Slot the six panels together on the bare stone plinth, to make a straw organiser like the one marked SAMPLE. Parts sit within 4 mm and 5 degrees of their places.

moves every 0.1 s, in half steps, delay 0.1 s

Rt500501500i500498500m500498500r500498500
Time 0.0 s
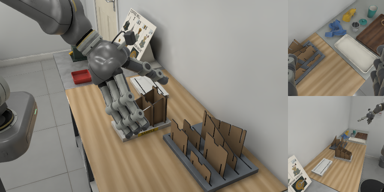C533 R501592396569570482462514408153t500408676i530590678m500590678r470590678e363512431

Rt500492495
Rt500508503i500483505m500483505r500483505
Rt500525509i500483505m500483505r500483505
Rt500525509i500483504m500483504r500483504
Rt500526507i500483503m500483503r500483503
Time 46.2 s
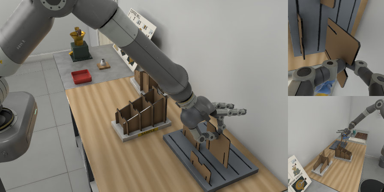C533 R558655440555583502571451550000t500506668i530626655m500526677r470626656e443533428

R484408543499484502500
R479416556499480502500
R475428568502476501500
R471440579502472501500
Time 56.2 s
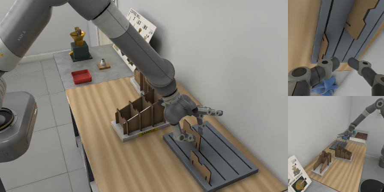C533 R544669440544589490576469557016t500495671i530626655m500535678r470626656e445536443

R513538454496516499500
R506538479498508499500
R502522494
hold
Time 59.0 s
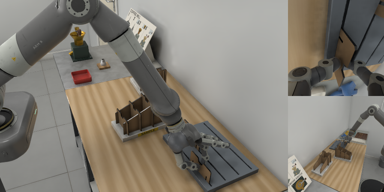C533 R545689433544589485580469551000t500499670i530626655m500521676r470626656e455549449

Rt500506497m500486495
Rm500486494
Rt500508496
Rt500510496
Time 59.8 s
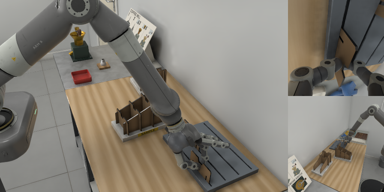C533 R545689433544589485580469551000t500501670i530626655m500522676r470626656e455549449

R500476500
R499448502
R497426509500498500500
R493414519500496500500e456446475
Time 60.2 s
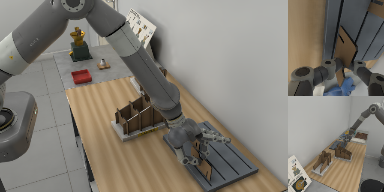C533 R545679434544589485580469552000t500502670i530626655m500523676r470626656e450543447

R490412539500492500500
R484418556500486500500
R478428571499482502500
R477440581499480502500
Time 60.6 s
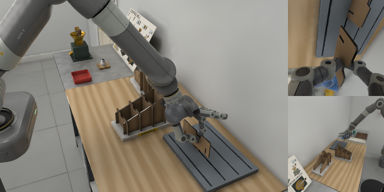C533 R541659448546588491573469561000t500502670i530626655m500523676r470626656e439531444

R474452586500478500500
R474460593500476500500
R474466595499476502500
R471472596501476503500
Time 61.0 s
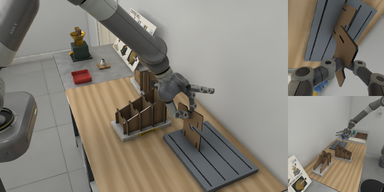C533 R536651466546589498562469572000t500502670i530626655m500523676r470626656e431526446

R471478596502476501500
R471480596500476500500
R472482598500474500500
R472486598502474501500
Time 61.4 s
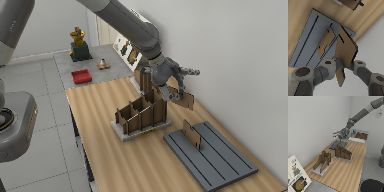C533 R528646491546589508545470584000t500502670i530626655m500523676r470626656e427525448

R473490597502474501500
R470492598500476500500
R470492600500476500500
R471492600502474501500
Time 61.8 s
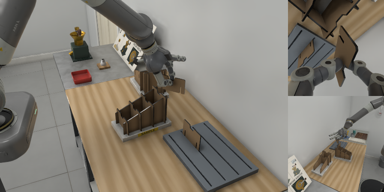C533 R522645511544589515530470590000t500502670i530626655m500523676r470626656e427526452

R473494597502474501500
R473498597502474501500
R471498600500474500500
R470498598500474500500
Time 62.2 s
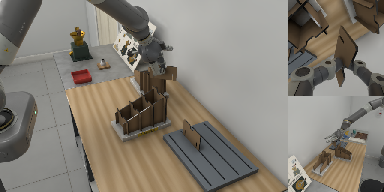C533 R515644536538589524509470595000t500502670i530626655m500523676r470626656e430530457

R472500598502474501500
R472502598503474499500
R472504598503474499500
R470506598502474501500
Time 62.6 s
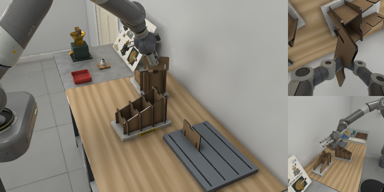C533 R509644559533589532490469595000t500502670i530626655m500523676r470626656e435536464

R472508598500476500500
R473512597500476500500
R470518598502474501500
R473522597503474499500
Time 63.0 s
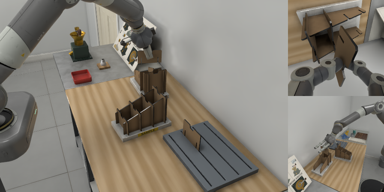C533 R503647578526589537474470592000t500502670i530626655m500523676r470626656e440546474

R474530593503476499500
R474540588503478499500
R479552575503480499500
R484560560503484499500
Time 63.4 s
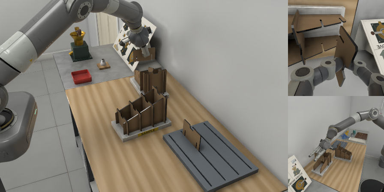C533 R497656598520589541458470586000t500502670i530626655m500523676r470626656e443561486

R492556533503492499500
R497544514502496501500
R499522504
R500506500
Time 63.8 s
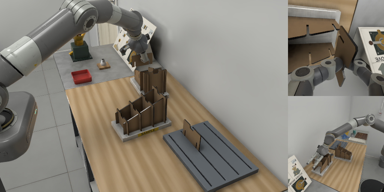C533 R496666603517589542455469584000t500502670i530626655m500523676r470626656e444570490

hold
hold
hold
hold
R501502498499502497500
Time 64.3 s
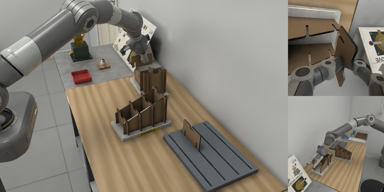C533 R496666603518589542455469584000t500502670i530626655m500523676r470626656e444570490

R501506496495502496500
R500510496
R501514496498502499500
R503516497498502499500
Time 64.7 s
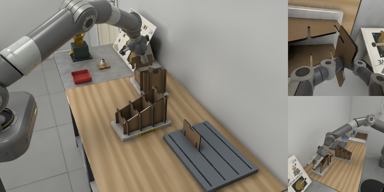C533 R496668602520589540455472585000t500502670i530626655m500523676r470626656e443570491

R500518500
R500522500
R500524500
R500530500
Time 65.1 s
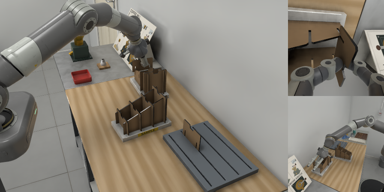C533 R496673602520590539455472585000t500502670i530626655m500523676r470626656e443573493

R498534499
R498536499
R500536500
R500534500
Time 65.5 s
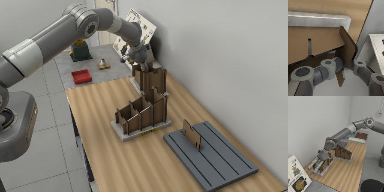C533 R496681602520590539455472585000t500502670i530626655m500523676r470626656e444578494

R500528500
R501516498
hold
R501500498
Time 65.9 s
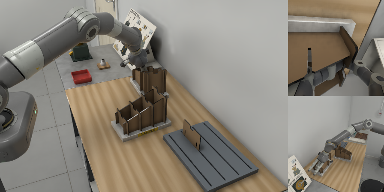C533 R496685602520590540455472585000t500502670i530626655m500523676r470626656e445580495

hold
Rt500493504m500509500
Rt500488506m500508499
Rt500484507m500507498
Rt500489505m500507500
Rt500496501m500502502
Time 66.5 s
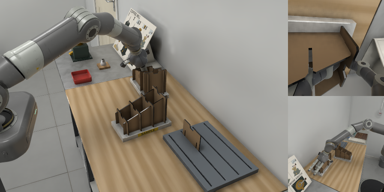C533 R496685602520590539455472585019t500489676i530626655m500531675r470626656e445580495

Rt500500499m500499503
Rm500498502
Rt500501499m500498501
hold
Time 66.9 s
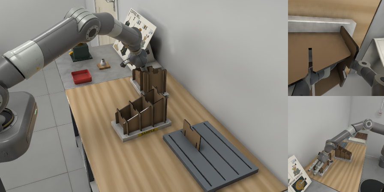C533 R496685602520590540455472585018t500490675i530626655m500531677r470626656e445580495

hold
R500478500
R501452498
R501428492500502500500
R504418482499506502500
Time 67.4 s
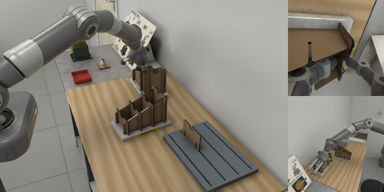C533 R497678602520590540455472585018t500490675i530626655m500530678r470626656e444573493

R514420462499512502500
R524430441499520504500
R530444424499526504500
R533458416500528504500
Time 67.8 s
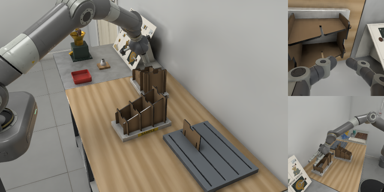C533 R500661592523590537466472590018t500490675i530626655m500531678r470626656e442558485

R535470411500530504500
R536478409503530503500
R537484407504530501500
R535488406504532501500
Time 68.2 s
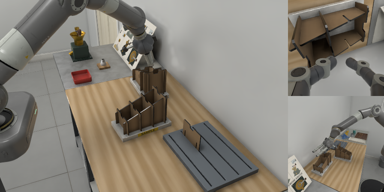C533 R509655569531589533491468594018t500490675i530626655m500530678r470626656e439546474

R535494406503532503500
R537496407503530503500
R538498408503530503500
R537500407503530503500
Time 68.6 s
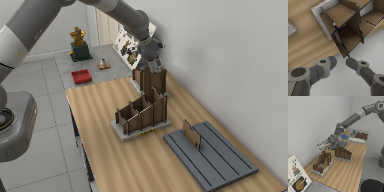C533 R516654551535589529512465593018t500490675i530626655m500530678r470626656e437539467

R535502406502532505500
R537502407500532506500
R538504409498532506500
R538504409495532507500e506496483
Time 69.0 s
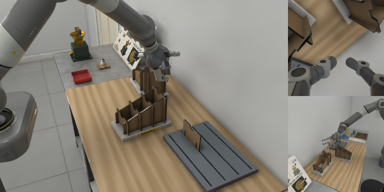C533 R525654529538590521536465586018t500490675i530626655m500530678r470626656e437536461

R536506409493532508500e511502487
R536506409490534509500e510506495
R538508409486534510500
R539508412482534508500
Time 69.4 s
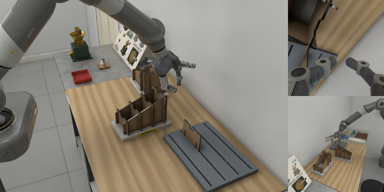C533 R533655509536593506559472576018t500490675i530626655m500530678r470626656e440537459

R539508412478536509500
R539510412472536511500
R538514414468536512500
R539518418466536511500
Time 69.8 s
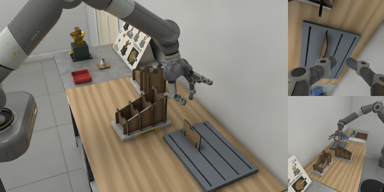C533 R542658485524594477582493557018t500490675i530626655m500530678r470626656e446546465

R536522426464532510500
R529528438465528508500
R518534462475518506500
R508534484487506501500
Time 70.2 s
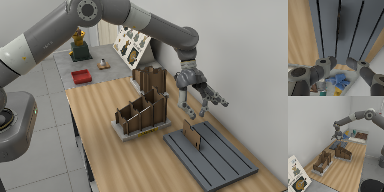C533 R548663471511588454592509539018t500490675i530626655m500530678r470626656e456565472

R500520494494502500500
R500506500
hold
hold
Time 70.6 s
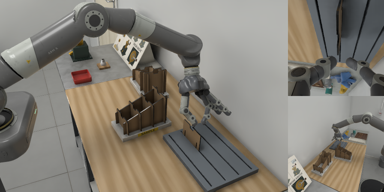C533 R549667470510586450592511537018t500490675i530626655m500530678r470626656e457568473

Rt500486500m500492500
hold
Rt500485500m500491500
hold
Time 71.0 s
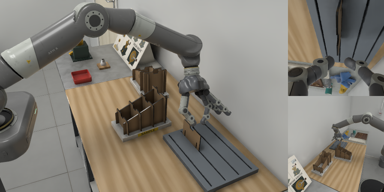C533 R549667470510586450592511537021t500480675i530626655m500524678r470626656e457568473

hold
hold
hold
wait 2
R498516499
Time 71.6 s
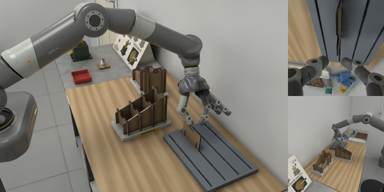C533 R549667470510586450592511537024t500473675i530626655m500520678r470626656e457568473

R498534499
R500544500
R500542500
R500536500
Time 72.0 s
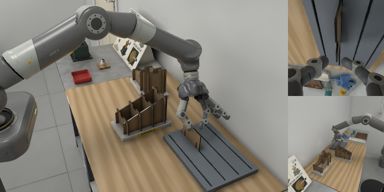C533 R548674470510586450592511537024t500473675i530626655m500520678r470626656e458573474

R500526500
R500514500
hold
hold
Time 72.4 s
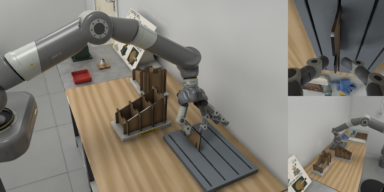C533 R548679470510586450592511537024t500473675i530626655m500520678r470626656e459575474

hold
Rt500509501m500492500
Rt500512501m500485494
Rt500513500m500485494
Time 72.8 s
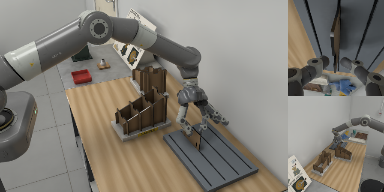C533 R548679470510586450592511537007t500481676i530626655m500511675r470626656e459575474

Rt500509500m500486494
Rm500488494
Rt500508499m500486493
Rt500511497
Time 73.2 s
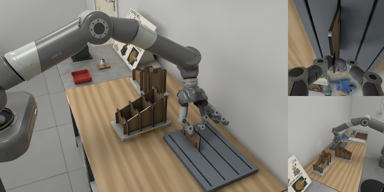C533 R548679470510586450592511537000t500484677i530626655m500506673r470626656e459575474

Rt500514496m500486492
Rt500516494
Rt500518492m500486492
Rt500519491m500486493
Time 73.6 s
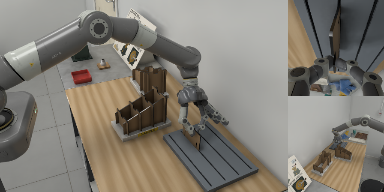C533 R548679470510586450592511537000t500486677i530626655m500507673r470626656e459575474

hold
R500496500
R500478500
R499454502501498498500
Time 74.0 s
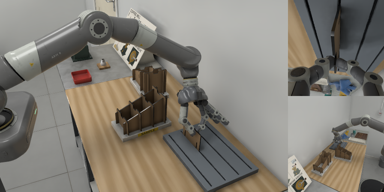C533 R549677470510586450592511537000t500487677i530626655m500508673r470626656e458573474

R493432512508494496500
R487420525515488495500
R480420544522480491500
R473430562528472489500
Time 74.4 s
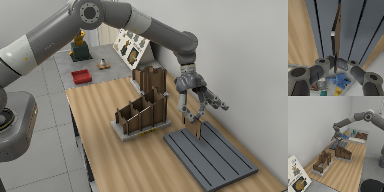C533 R546661477519590461588502547000t500487677i530626655m500508673r470626656e451556470

R469442574528468487500
R468452580528466487500
R467460584526464488500
R467466584523464489500
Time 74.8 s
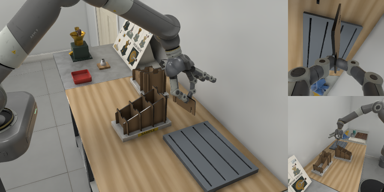C533 R539650495536593487572482567000t500487676i530626655m500508673r470626656e438538463

R468470586519466490500
R469472589514466490500
R467476590511466493500
R467480590507466494500
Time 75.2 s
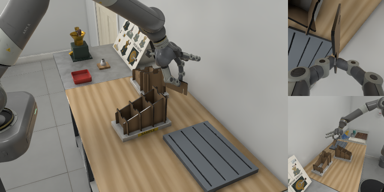C533 R531643518543590510547468582000t500487676i530626655m500508673r470626656e433532460

R469480591502468494500
R468482593500468494500
R468484593498468495500
R468486593493470495500
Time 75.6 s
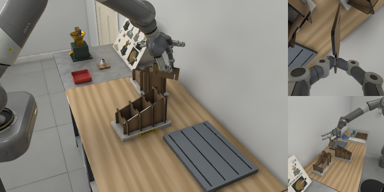C533 R524639539543588519524468592000t500487676i530626655m500508673r470626656e431533464

R467486594489470494500
R467488596489470496500
R467492594487472495500
R467494594483472494500
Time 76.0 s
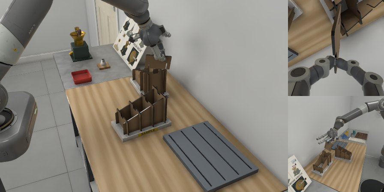C533 R518637558542589520504476597000t500487676i530626655m500508673r470626656e431538473

R467498596480474490500
R464502598478474490500
R465512596476474489500
R469522591475476487500
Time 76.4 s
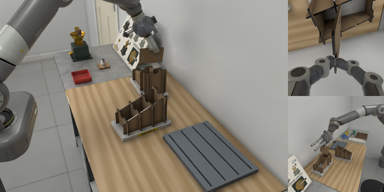C533 R509638582545588512480497598000t500488676i530626655m500509673r470626656e429550489

R472538581478480485500
R476548566483484487500
R486548538490490492500
R494538515495494496500
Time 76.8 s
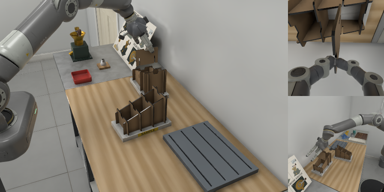C533 R505647594550586507471510595000t500488676i530626655m500509673r470626656e426567503

R499520504
R500506500
hold
hold
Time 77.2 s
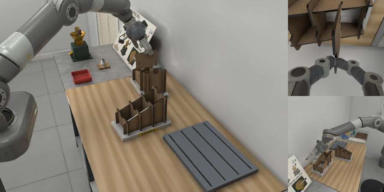C533 R505650594551586507469511595000t500488676i530626655m500509673r470626656e426568504

hold
R501506498499500502500
R501512498499500504500
R503516499
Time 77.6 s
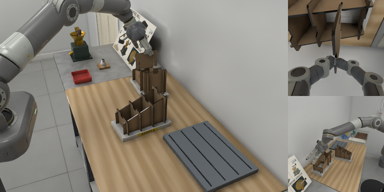C533 R505652594549587506469511595000t500488676i530626655m500509673r470626656e426570504

R502516501
R498518499
R498520499
R501526498
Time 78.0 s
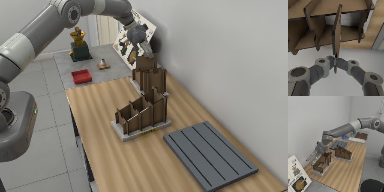C533 R505656594549587506469511595000t500488676i530626655m500509673r470626656e427571505

R501530498
R500532500
R498532499
R500532500
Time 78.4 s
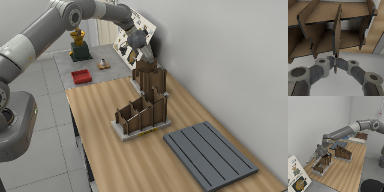C533 R505663594549587506469511595000t500488676i530626655m500509673r470626656e427574506

R500532500
R500536500
R501538498
R501534498
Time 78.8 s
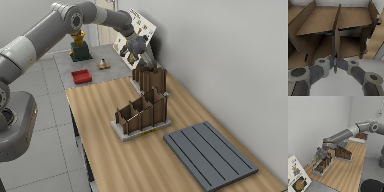C533 R505671594549587506469511595000t500488676i530626655m500509673r470626656e428579507

R500526500
R500514500
hold
hold
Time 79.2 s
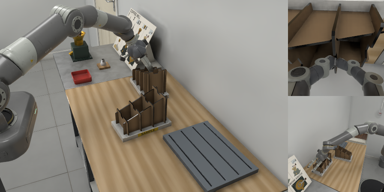C533 R505675594549587506469511595000t500488676i530626655m500509673r470626656e428581508

Rt500487500m500508501
Rt500490497m500507499
hold
Rt500487498m500510501
Rt500492501m500507504
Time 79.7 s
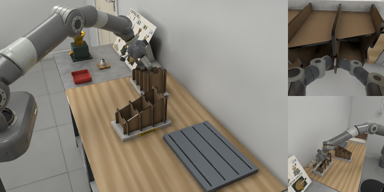C533 R505675594549587506469511595016t500477674i530626655m500516673r470626656e428581508

Rt500495502m500503503
Rt500500502m500500502
Rm500500502
hold
hold
